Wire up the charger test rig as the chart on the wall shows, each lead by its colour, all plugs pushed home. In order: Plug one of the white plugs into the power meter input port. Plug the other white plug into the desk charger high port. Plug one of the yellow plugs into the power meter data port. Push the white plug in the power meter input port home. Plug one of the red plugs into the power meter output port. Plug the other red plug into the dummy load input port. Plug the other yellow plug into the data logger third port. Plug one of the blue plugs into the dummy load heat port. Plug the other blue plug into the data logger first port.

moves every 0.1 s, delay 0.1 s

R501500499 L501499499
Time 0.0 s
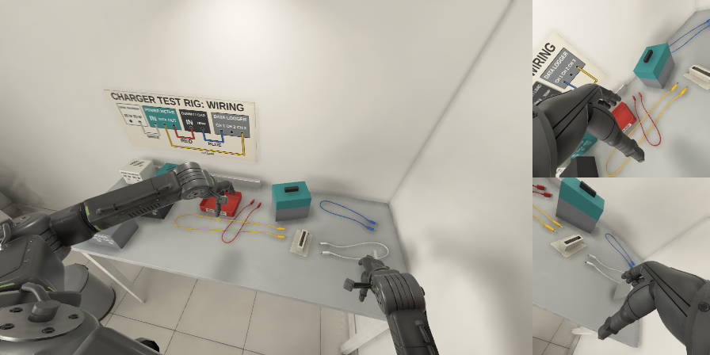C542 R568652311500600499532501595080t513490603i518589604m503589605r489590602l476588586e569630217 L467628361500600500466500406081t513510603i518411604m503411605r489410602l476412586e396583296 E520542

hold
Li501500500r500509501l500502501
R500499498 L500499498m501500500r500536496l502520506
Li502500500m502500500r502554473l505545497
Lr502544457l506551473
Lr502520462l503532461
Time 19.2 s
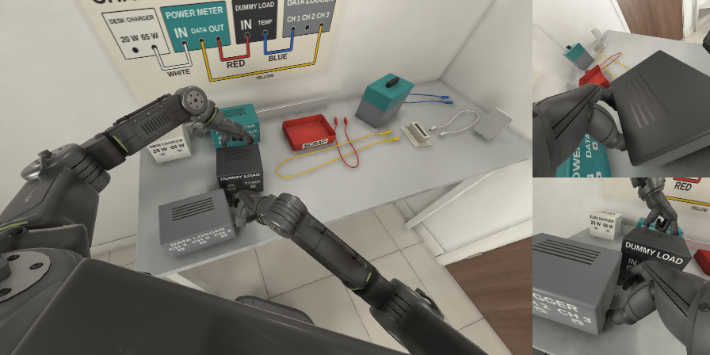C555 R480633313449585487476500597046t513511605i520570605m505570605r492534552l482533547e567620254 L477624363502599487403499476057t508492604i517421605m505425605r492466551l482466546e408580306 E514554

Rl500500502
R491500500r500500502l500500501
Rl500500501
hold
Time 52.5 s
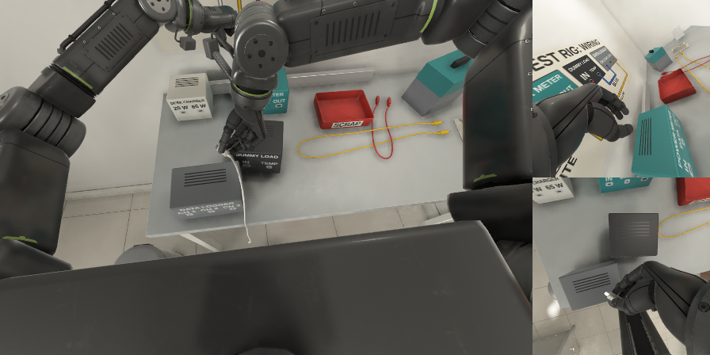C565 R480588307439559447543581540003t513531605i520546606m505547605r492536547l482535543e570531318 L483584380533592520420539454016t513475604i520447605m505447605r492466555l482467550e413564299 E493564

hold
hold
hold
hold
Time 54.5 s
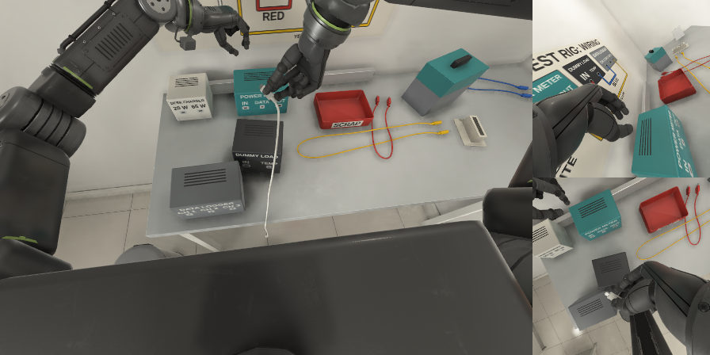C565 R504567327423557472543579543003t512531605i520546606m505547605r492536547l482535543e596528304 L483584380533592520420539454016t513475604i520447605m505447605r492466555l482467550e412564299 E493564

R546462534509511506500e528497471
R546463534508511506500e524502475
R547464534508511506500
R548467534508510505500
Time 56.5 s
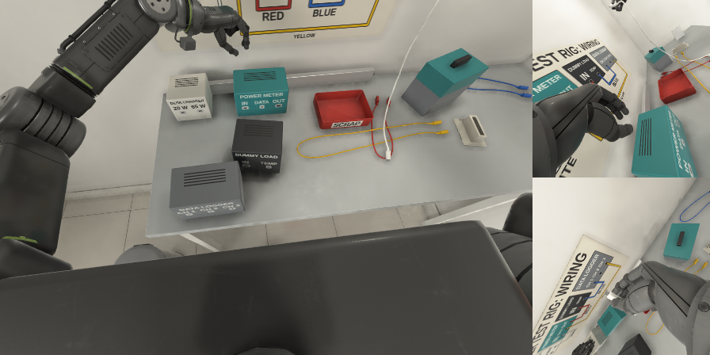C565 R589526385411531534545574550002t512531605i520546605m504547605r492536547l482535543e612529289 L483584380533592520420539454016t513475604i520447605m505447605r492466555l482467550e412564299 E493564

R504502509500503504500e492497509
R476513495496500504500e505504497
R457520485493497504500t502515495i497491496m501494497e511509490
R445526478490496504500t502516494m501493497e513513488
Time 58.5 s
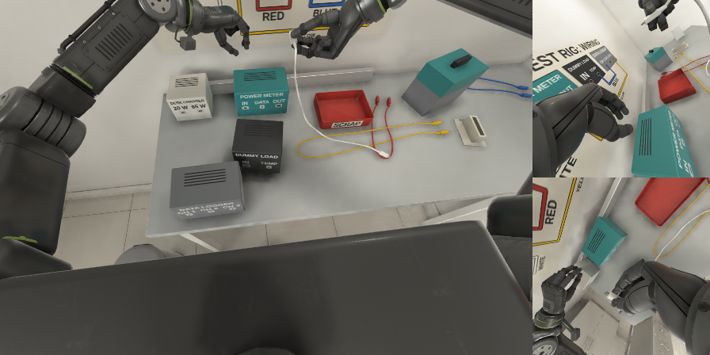C565 R512565354401516501516598512002t512531605i520546605m505547605r492536547l482535543e607537298 L483584380533592520420539454016t513475604i520447605m505447605r492466555l482467550e412564299 E493564

R440530475489494504500
R440531475489494504500
R441531475490495505500
R447530478491496504500
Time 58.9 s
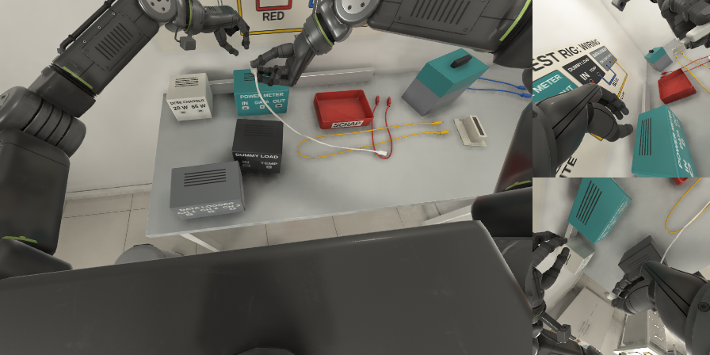C565 R493575346401511492511599501002t512531605i520546605m505547605r492536547l482535543e597540307 L483584380533592520420539454016t513475604i520447605m505447605r492466555l482467550e412564299 E493564

R455528483492497504500
R467526493493499503500
R479526502495502503500
R492525514497505502500
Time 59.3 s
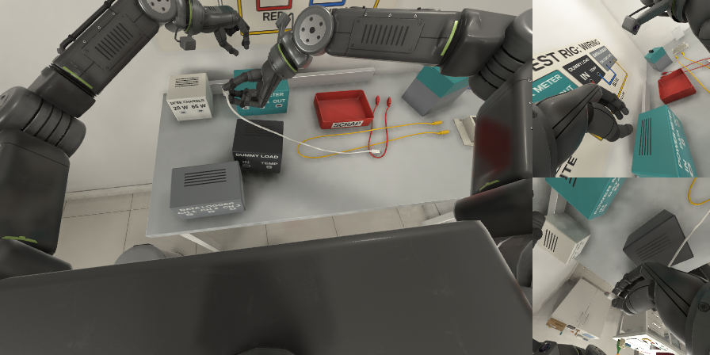C565 R478585342401506489507599491002t512531605i520546605m505547605r492536547l482535543e585547314 L483584380533592520420539454016t513475604i520447605m505447605r492466555l482467550e413564299 E493564

R503524523499507501500
R509522529500508500500e495512502
R512522531500509500500e495511502
R513522532500509500500t504521491
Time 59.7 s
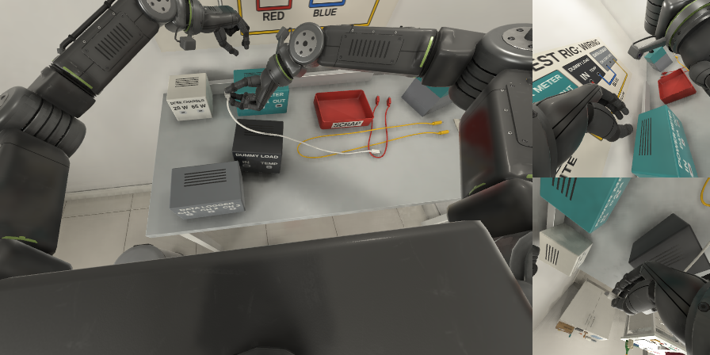C565 R479593350400505496505599489002t512531605i520546605m505547605r492536547l482535543e584551315 L483584380533592520420539454016t513475604i520447605m505447605r492466555l482467550e412564299 E493564

R513522532500509500500
R512520530500509499500
R510518526500508499500
R507513519
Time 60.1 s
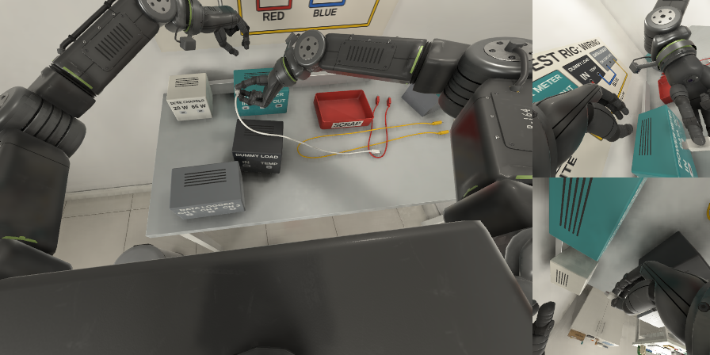C565 R483600361400505506504599488003t513531605i520546605m505547605r492536547l482535543e583555315 L483584380533592520420539454016t513475604i520447605m505447605r492466555l482467550e412564299 E493564

R505509513501504500500
R503504507t504518493i497490496m499492496
Rt503515494i498492497m499493497
hold
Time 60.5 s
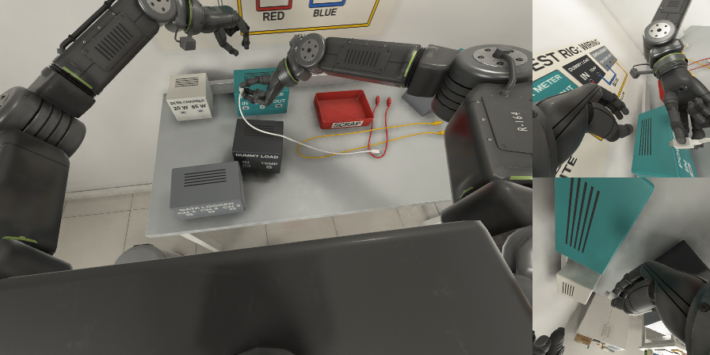C565 R485603366401505510504599489003t513531605i520546605m505547605r492536547l482535543e582558315 L483584380533592520420539454016t513475604i520447605m505447605r492466555l482467550e412564299 E493564

Rm500494497
hold
hold
R500502499501500500500 L500505499
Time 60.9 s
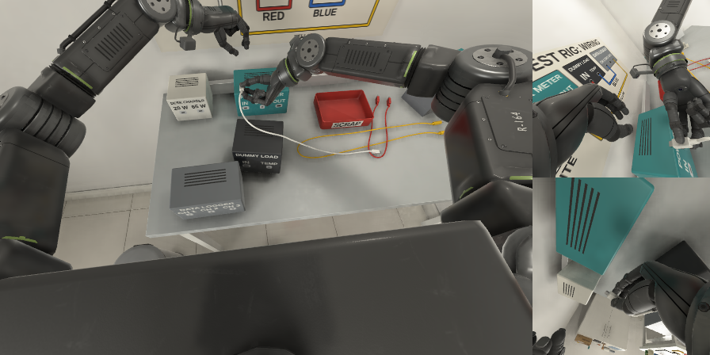C565 R485603366401505510504599489003t513531604i520546605m505547605r492536547l482535543e582558315 L483584380533592520420539454016t513475604i520447605m505447605r492466555l482467550e412564299 E493564

R500506499502499500500 L499512499
R500513499505498501500 L497524500
R500519499507496502500 L496535500
R500526499508496502500 L495544500500501500500
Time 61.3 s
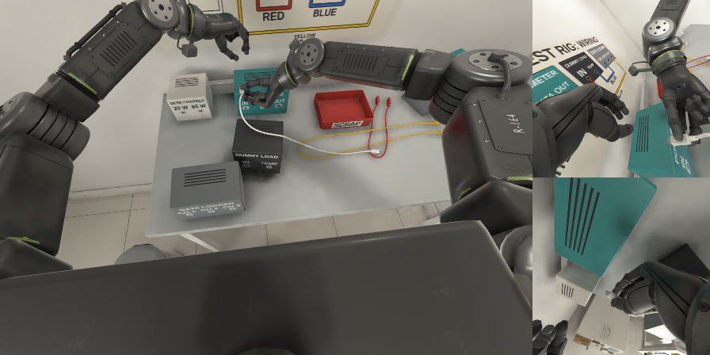C565 R485606366400504509503600492003t513531604i520546605m505547605r492536547l482535543e581559315 L483589380533592520420539454016t513475604i520447605m505447605r492466555l482467550e413566299 E493564

R501530500508496502500 L495548499
R501532499507497501500 L497547498
R501533500 L499542498
R500534499 L501532498
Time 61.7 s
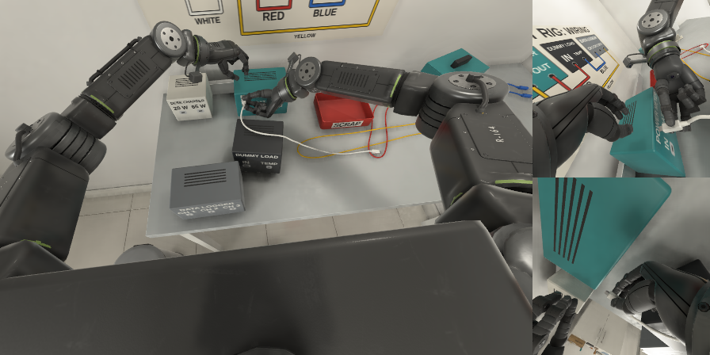C565 R485618366400501504501600501003t513531604i520546605m505547605r492536547l482535543e580569314 L481607380534592520420539455016t513475604i520447605m505447605r492466555l482467550e415576296 E493564

R500533499e487520499 L501522498
R500530499 L500513499
R500524499 L500507499e503500501
R500518499 L500506499
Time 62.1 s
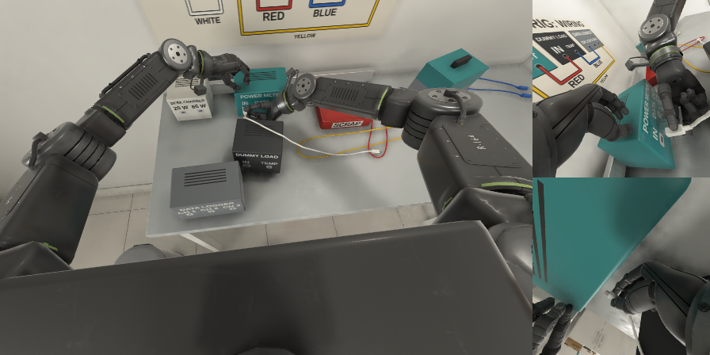C564 R485627366400501504501600502003t514531605i520546605m505547604r492536547l482535543e577574313 L481612381534592520420539455014t513473604i520447605m505447605r492466555l482467550e417579296 E493564

R500512500t501516495
Lt499503501
Lt499505502
hold
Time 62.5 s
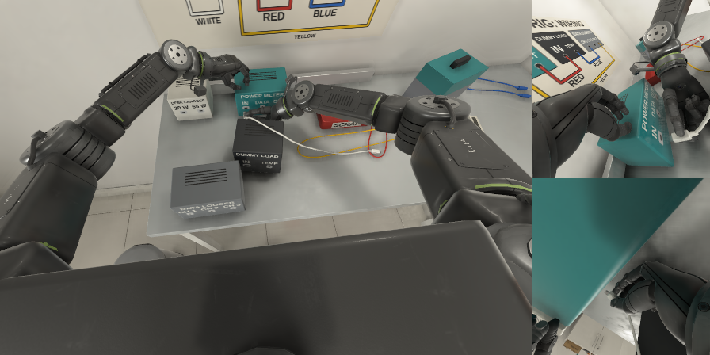C564 R485631367400501504501600502003t513531605i520547605m505546604r492536547l482535543e575578313 L481612381534592520420539455012t513471603i520447605m505447605r492466555l482467550e417578297 E493564

Lt499506502
Lt499507502
hold
Lt498508502
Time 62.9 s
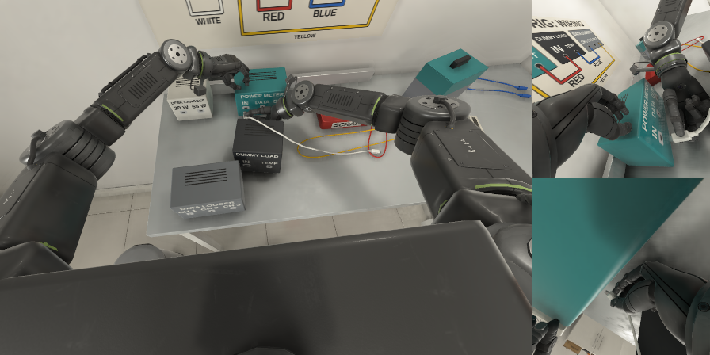C564 R485631367400502504502600502003t513531605i520547605m505546604r492536547l482535543e575578313 L481612381534592520420539455013t513472604i520447605m505447605r492466555l482467550e417578297 E493564

hold
R501500501 Lt498509502
Rt500516493m500495498
R501500501 Lt498510501
R501500501 Lt498510501
Lt498511501
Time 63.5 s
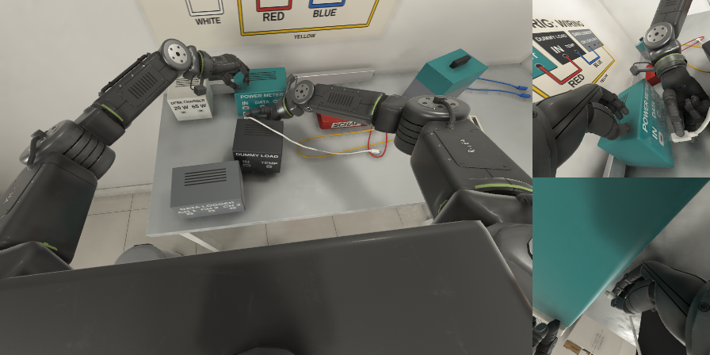C564 R485631367400501504502600502003t513531604i520546605m505547605r492536547l482535543e575578313 L481612381534592520420539455013t513472604i520447605m505447605r492466555l482467550e417578297 E493564

Lt498511502
hold
Lt498511502
hold
R500500501 Lt498512502
R500500503501500501500 L501507499
R501500505502500501500 L501508499
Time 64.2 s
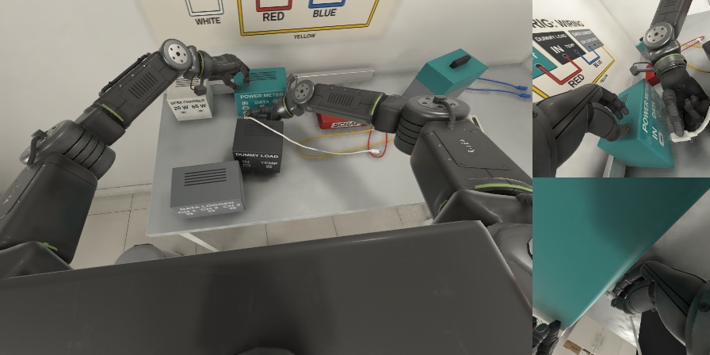C564 R485631367400501504502600502003t513531604i520546605m506547605r492536547l482535543e575578313 L481612381534592520420539455014t513473604i520447605m505447605r492466555l482467550e417578297 E493564

R501500507503499501500 L501509499t498513502
R501500506 L501510500
L501510500t498514503
hold
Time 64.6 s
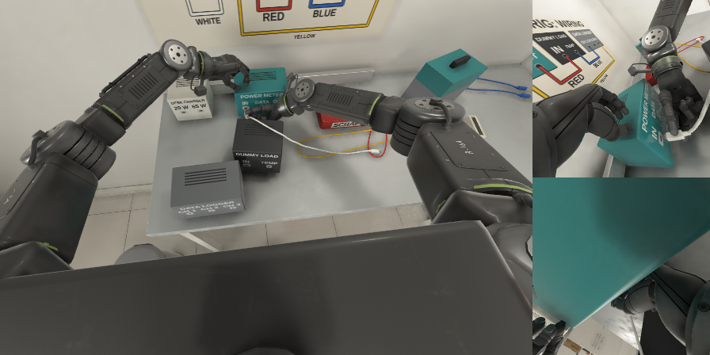C564 R485631370400500503500600505003t513531604i520546605m506547605r492536547l482535543e574579314 L481612381534592520420539455013t513472603i520447605m505447605r492466555l482467550e417578297 E493564

Lt498516503
R501501502
Lt498518502
hold
Lt498519502
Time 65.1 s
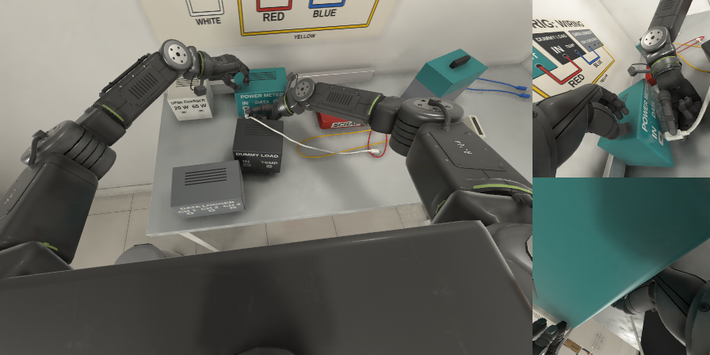C564 R485631370400500503500600505003t513531604i520546605m506547605r492536547l482535543e573579314 L481612381534592520420539455012t513472604i520447605m505447605r492466555l482467550e417578297 E493564

Lt498519502
R500501502501500501500 Lt498520502
R499501503
R499502504
R499502505 Lt498520502
R499502505t501517494i498490496
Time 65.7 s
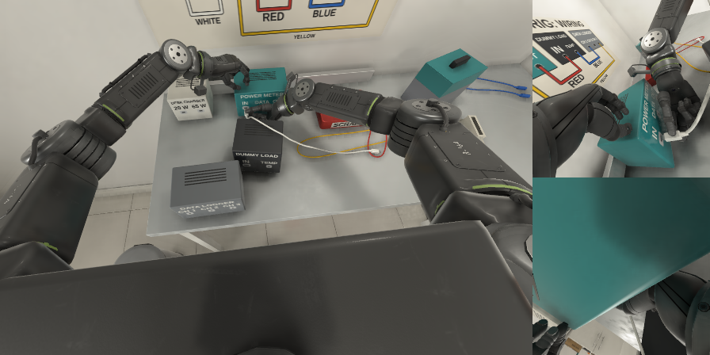C564 R485631371400499503500600506003t513531604i520546605m506547605r492536547l482535543e573580314 L481612381534592520420539455014t513473604i520447605m505447605r492466555l482467550e417578297 E493564

R499501505t502519493i497489495m499494497 Lt498520502
Rt502521492i497488495
Rt503522490m500493496 Lt499520502
R499501503501501501500 Lt499521502
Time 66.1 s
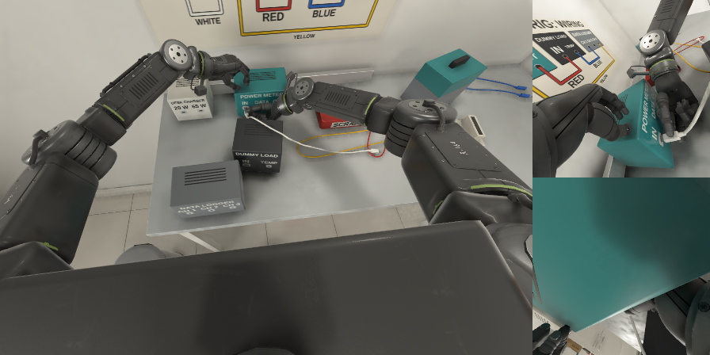C564 R485632372400500503500600505003t512530605i519546605m505546605r492536547l482535543e571580314 L481612382534592520420539455014t512473604i520447605m505447605r492466555l482467550e417578298 E493564

Rt503522491
hold
Lt500521502
R499500503500500500500
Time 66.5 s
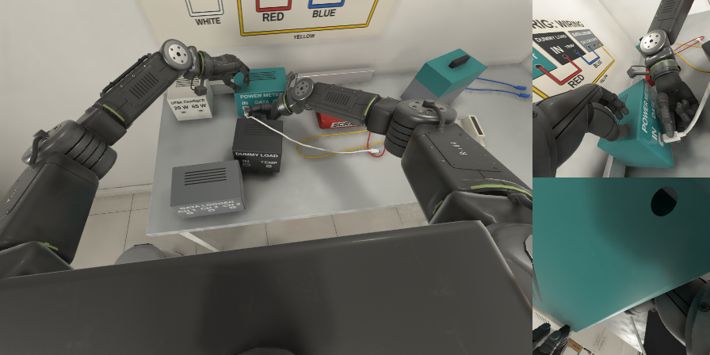C564 R485632372400499504499600506002t512530605i519546605m506545604r492536547l482535543e571580314 L481612382533592520420539455014t512473604i520447605m505447605r492466555l482467550e417578298 E493564

hold
hold
R499500504t504526488i498487494m499492496
R499500505t505532484i497484493m498490494 Lt500522502
R498500507t506532483i497484492m498489494
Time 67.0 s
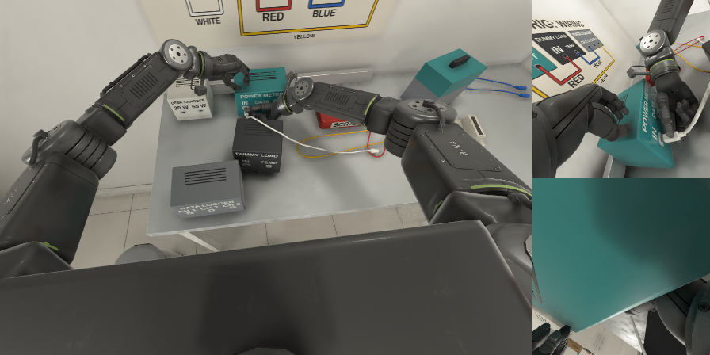C564 R485632372400499504500600506002t512531605i520546605m506545604r492536547l482535543e571580314 L481612382533592520420539455014t512473604i520447605m505447605r492466555l482467550e417578298 E493564

R498499508t506532483i496483492
R497499509m500488493
Lt501522502
hold
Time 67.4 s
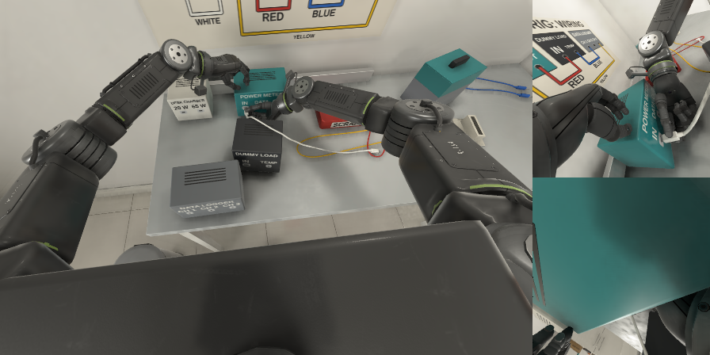C564 R485632373400499503500600506002t510531604i516546605m503546604r492536547l482535543e570580315 L481612382533592520420539455014t512473604i520447605m505447605r492466555l482467550e417578298 E493564

R497500506
hold
Lt502521502
hold
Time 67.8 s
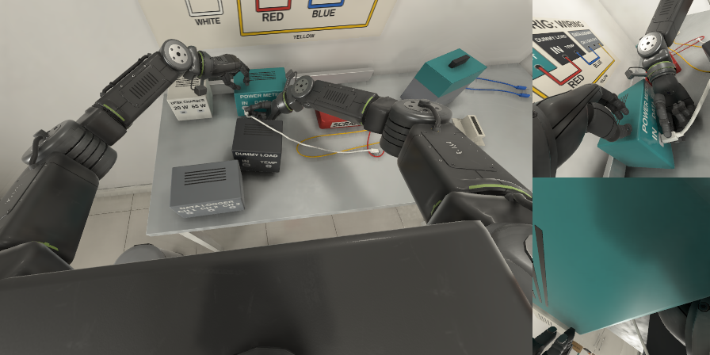C564 R485632374400499503499600506002t509531604i516546605m502546604r492536547l482535543e569580315 L481612382533592520420539455015t512474604i520447605m505447605r492466555l482467550e417578298 E493564

hold
hold
hold
hold
hold
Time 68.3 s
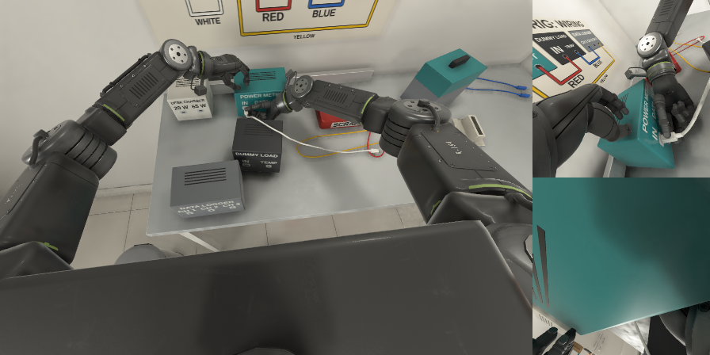C564 R485632374400499504499600506002t509531604i516546605m502546604r492536547l482535543e569580315 L481612382533592520420539455014t512474604i520447605m505447605r492466555l482467550e417578298 E493564

R497499504 Lt502522503
R496499505
R495499506
hold
hold
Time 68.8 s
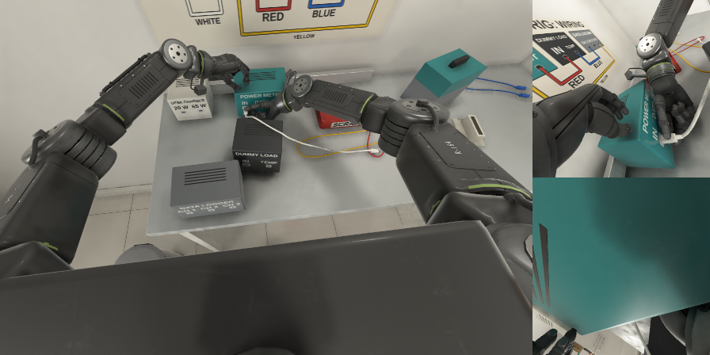C564 R484632374400499503499600506002t509531604i516546605m502546604r492536547l482535543e568581315 L481612382533592520420539455014t512473605i520447605m505447605r492466555l482467550e417578298 E493564

R496499506 Lt503522501
Lt503522500
hold
hold
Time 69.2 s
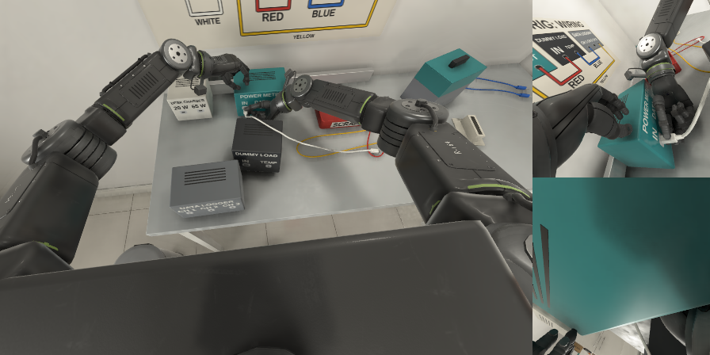C564 R484632375400499503499600506002t509532604i516546605m502546604r492536547l482535543e568581315 L481612382533592520420539455015t512474604i520447605m505447605r492466555l482467550e416578298 E493564

hold
Rt508531483i500483492 Lt503521502
R496499505
R497499504 Lt504520502
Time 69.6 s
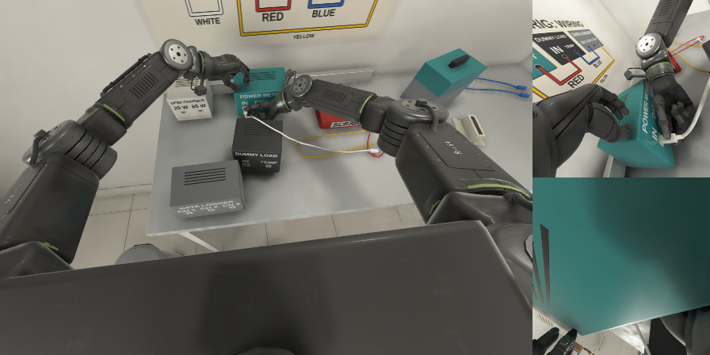C564 R484632374400499503500600505002t509532604i518546605m502546604r492536547l482535543e568580315 L481612382533592520420539455015t512474603i520447605m505447605r492466555l482467550e417578298 E493564

R498500503i497484492
R499501501
R500501500 Lt504520503
R501501501
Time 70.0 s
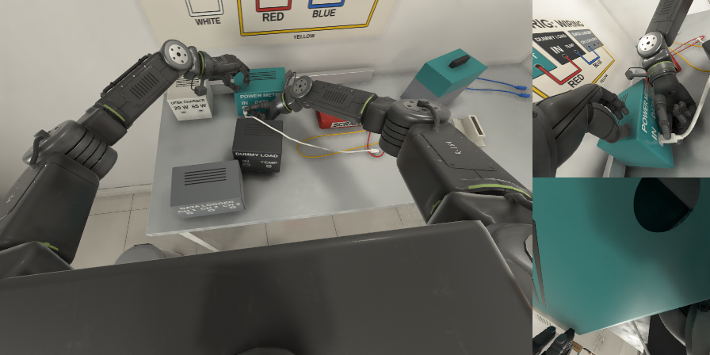C564 R484632373400500503500600505002t512531604i522545605m503545604r492536547l482535543e569580314 L481612382534592520420539455014t513473603i520447605m505447605r492466555l482467550e417578298 E493564

hold
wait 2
R500501501
hold
R501500500 Lt502521503
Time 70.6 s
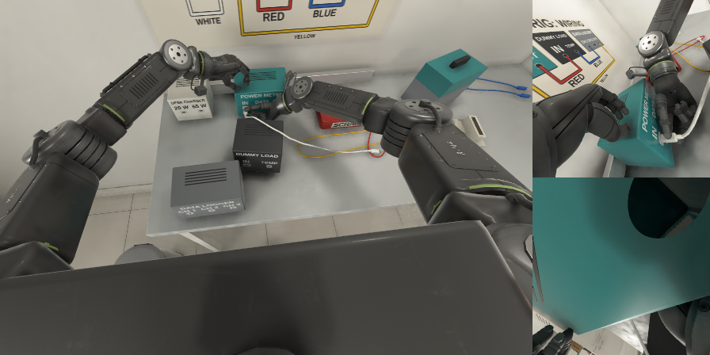C564 R484632373400500503500600505002t513530604i522545605m503544604r492536547l482535543e570580314 L481612382534592520420539455014t514473603i520447605m505447605r492466555l482467550e417578298 E493564

R501500499
hold
hold
Lt501521503
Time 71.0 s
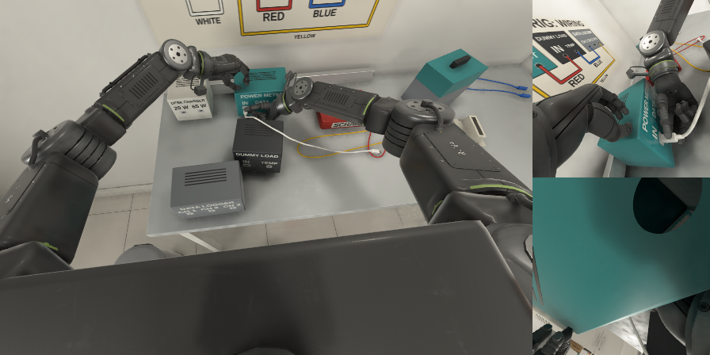C564 R484632372400499504500600505002t514530605i523545605m503544604r492536547l482535543e571580314 L481612381534592520420539455014t514473603i520447605m505447605r492466555l482467550e417578297 E493564

hold
Lt500521503
hold
Lt500521503
R502500499t501532483
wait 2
R502500498m502488492
Lt499521502
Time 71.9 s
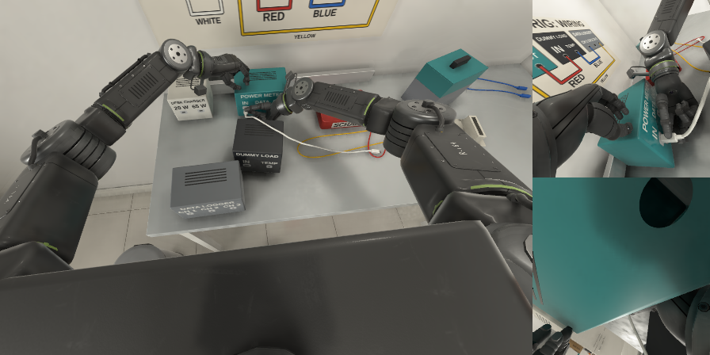C564 R485632372400499504500600506002t514531604i524545605m502545604r492536547l482535543e571580313 L481612381534592520420539455013t514473604i520447605m505447605r492466555l482467550e417578297 E493564

hold
Lt499522502
hold
Rt500532483i492483492 Lt498522502
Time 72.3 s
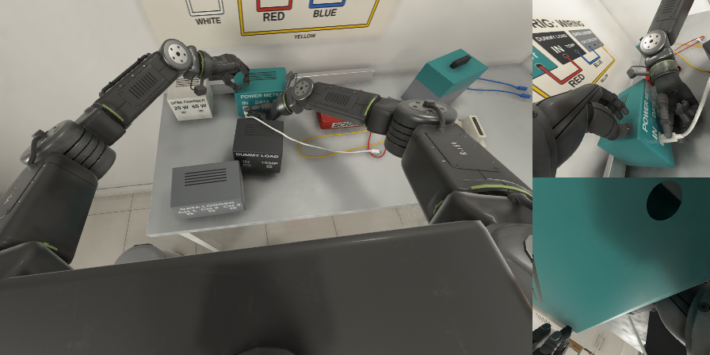C564 R485632372400499504500600506002t514531604i524546605m502545604r492536547l482535543e572580313 L481612381534592520420539455013t514473604i520447605m505447605r492466555l482467550e417578297 E493564

Rt499525489i493486494m502490494
R501500500t499509497i498495498m501496498
R501500501t500499500i501500500m499500500 Lt498522502
Rt500499500i500501500m498501500
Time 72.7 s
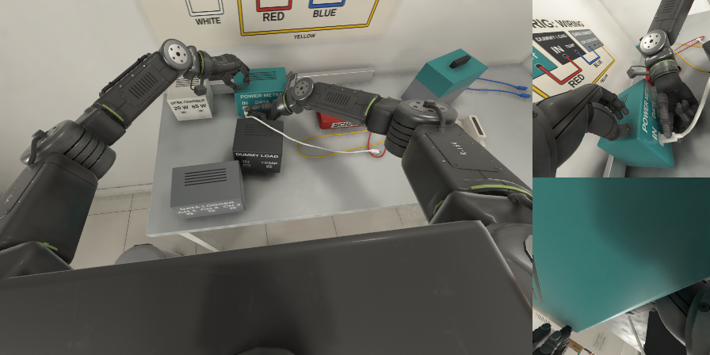C564 R485632372400499504500600506003t515530605i524546606m504545604r492536547l482535543e572580313 L481612381534592520420539455014t513473604i520447605m505447605r492466555l482467550e417578297 E493564

Rt500499500i501502500m499502500
R500500501t500498499i501502499m499503499
Rt499498499i501503499m499504500
hold
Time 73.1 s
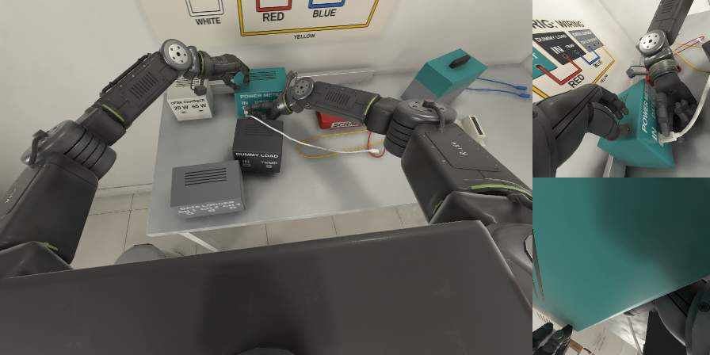C564 R485631372400499504499600506007t515527604i524548605m502546603r492536547l482535543e571580314 L481612382534592520420539455014t513473604i520447605m505447605r492466555l482467550e417578298 E493564

Ri502503500m499504501
R502502501i502504500m499504501 L501506500t499523502
R505502501m498505501 L501498500
R510501500 L501484501499500499500
R518501500i503504501 L499469500498499499500
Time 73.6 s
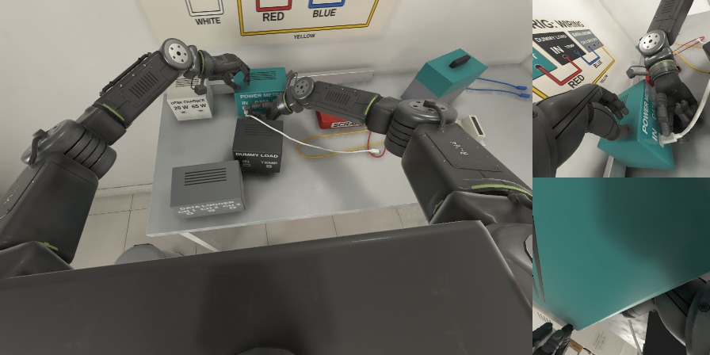C564 R485631372400499504499600506009t514526604i524549604m502547603r492536547l482535543e571580313 L482611381534592520420539455017t512476605i520447605m505447605r492466555l482467550e417578297 E493564

R528497499i503504501m499506501 L497463498495497496500t500514500
R538492499m499507502 L496471495491495493500t501490500
R541483498e531487493 L494483493487493490500t501501500i499504499m500504499r500500499
R539473498m500502501 L492492492484491489500t501510498i500499500m499500500r500501500
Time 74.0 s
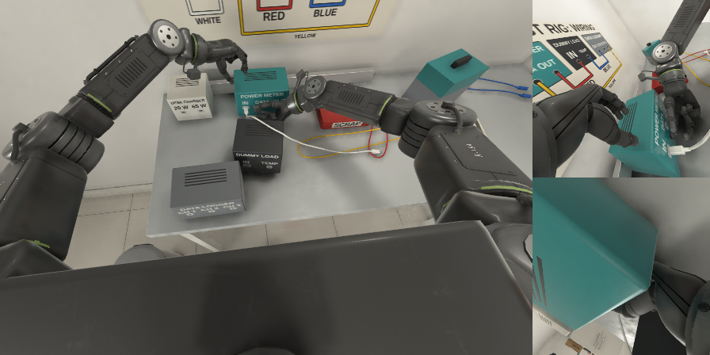C564 R494630371400499504500600506013t514526604i526552605m501552605r492536547l482535543e578579311 L481601380538591515424540449030t512489606i520447605m505447605r492466555l482467550e414574297 E493564

R533461497m501496500 L491495491483491488500t500508498i500499500m500499500r500500501
R527451496i497499501m503497500r500499501l500499501 L491496491482490488500t500498498r500500501
R523446496501499499500t499501501i495499501m503498500r500498505l500498504 L490497492483490488500t500491499i500499500e493500497
R521449496502497498500i495498500m502500500r500499504l500499503 L490497493483490488500t500488500
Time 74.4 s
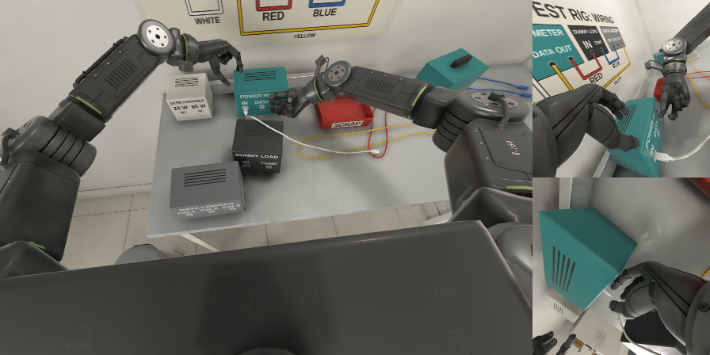C565 R505617370400499504500600506013t514526604i525553606m502550605r492535547l481534543e589572308 L478599377549587502436537433035t513494604i520447605m505446605r492466556l482467550e411574295 E493564

R522459497503494495500t499501500m502502500r500499507l501499506 L490497493483491487500t500485500m500499500
R524473498505490491500i498500500 L490497493483491487500t500489500i500501500m500501500
R526485499507487488500t499500500 L490497494483491488500t501486497i499506498m500506497r500500498l500500499
R527493498508485486500 L491498494483491488500t500499500i500499500m500499500r500500499l500500501
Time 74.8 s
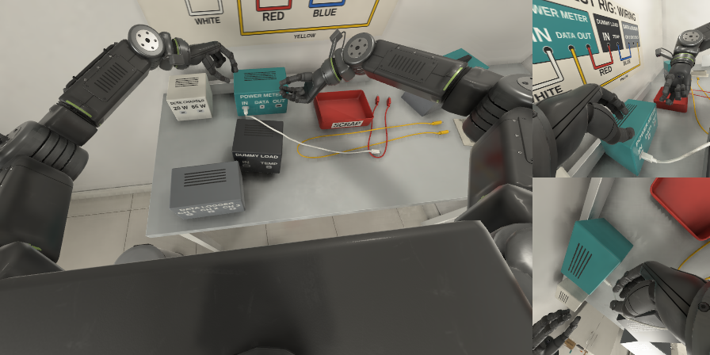C564 R513604370400506497506599510012t513527604i521552606m505552605r492534555l482533549e596563306 L475598375562578491449531420020t513479604i520447605m505447605r492466556l482467550e408575293 E493564

R527497498508485485500t500499500 L490498493482490488500t500498500i500499500m500499500l500500501
R526497497508485485500e500484502 L491497492482490488500t501490498i500503499m499503499r500500499l500500499
R525497497508485484500t500499500i500501500m500501500 L490497492483490488500t500500501i501498501m500498501r500500501l501500500
R525497497508485484500 L490498492483491488500
